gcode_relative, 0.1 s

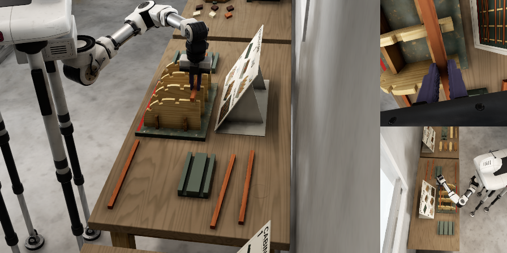R 646 -121 177, -4 3 -100, 94 -34 -4, 14. Base. Camera 371 -1663 1125, 13 80 -58, 98 -18 -3

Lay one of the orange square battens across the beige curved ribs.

G91 G1 X0.3 Y0.3 Z-0.7 A0.0 B0.0 C0.0 S0.0
